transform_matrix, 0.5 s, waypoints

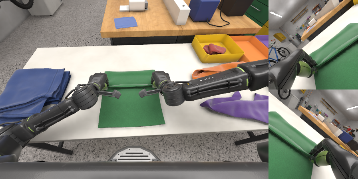R 463 -104 28, 32 3 -95, 94 9 32, 0, tips 16 39 125, 23 55 127, 3 53 126, -13 47 121, -28 49 110. L 451 147 29, 32 -1 -95, -95 1 -32, 0, tips 15 -37 125, 22 -53 127, 4 -52 127, -13 -48 122, -27 -50 109. Base. Head 0 55. Camera 94 0 508, 57 0 -82, 0 -100 0
right matrix: -0.092 0.942 0.322 0.463 0.996 0.088 0.028 -0.104 -0.002 0.323 -0.946 0.028; gripper: 0.000; thumb: 0.016 0.039 0.125; index: 0.023 0.055 0.127; middle: 0.003 0.053 0.126; ring: -0.013 0.047 0.121; little: -0.028 0.049 0.110
left matrix: -0.009 -0.947 0.321 0.451 -1.000 0.007 -0.006 0.147 0.003 -0.321 -0.947 0.029; gripper: 0.000; thumb: 0.015 -0.037 0.125; index: 0.022 -0.053 0.127; middle: 0.004 -0.052 0.127; ring: -0.013 -0.048 0.122; little: -0.027 -0.050 0.109
base: 0.000 0.000 0.000
head: -0.001 0.960

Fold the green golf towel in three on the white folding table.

right matrix: -0.094 0.977 0.191 0.452 0.996 0.093 0.011 -0.105 -0.007 0.192 -0.981 0.028; gripper: 0.029; thumb: 0.015 0.020 0.124; index: 0.021 0.074 0.124; middle: 0.004 0.073 0.125; ring: -0.013 0.071 0.121; little: -0.029 0.073 0.110
left matrix: -0.008 -0.981 0.192 0.440 -1.000 0.008 -0.001 0.149 -0.001 -0.192 -0.981 0.030; gripper: 0.028; thumb: 0.015 -0.021 0.124; index: 0.021 -0.074 0.124; middle: 0.004 -0.072 0.125; ring: -0.013 -0.072 0.122; little: -0.029 -0.073 0.110
